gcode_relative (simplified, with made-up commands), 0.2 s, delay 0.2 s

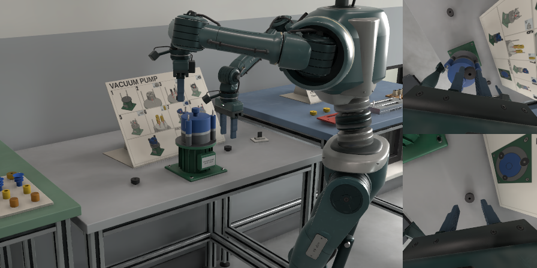R 419 -180 68, 0 0 -100, 83 -56 0, 50. L 498 48 246, 1 0 -100, 44 -90 0, 25. Base. Camera -211 1540 655, 37 -87 -31, -92 -39 0

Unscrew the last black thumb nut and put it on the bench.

T1 G91 G1 X1.0 Y4.7 Z31.6 A0.1 B-0.1 C-7.4 S49.9
T2 G91 G1 X-0.4 Y45.5 Z-10.4 A0.0 B0.0 C0.5 S0.0
